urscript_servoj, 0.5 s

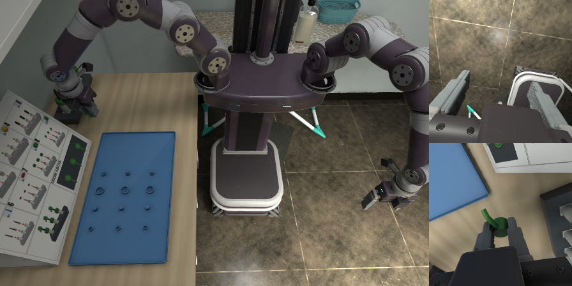R joints 70 36 5 90 -10 55 -52, 184 -610 908, -18 4 -98, -20 -98 0, 25. L joints 26 38 36 75 1 31 -27, 451 371 755, 0 0 -100, 0 -100 0, 94. Torso joints 633. Base. Camera 839 -182 1633, -59 0 -81, -1 100 1
servoj([1.2175, 0.6261, 0.0867, 1.5689, -0.1821, 0.9567, -0.9051]) # right
rq_move(188) # right
servoj([0.4536, 0.6598, 0.6252, 1.3149, 0.0129, 0.5407, -0.4646]) # left
rq_move(0) # left
set_torso([0.633])
set_base([0.000, 0.000, 0.0000])

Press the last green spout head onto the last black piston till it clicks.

servoj([1.3002, 0.6030, 0.0449, 1.5104, -0.2952, 0.8899, -1.7971]) # right
rq_move(254) # right
set_base([0.000, 0.000, 0.0004])
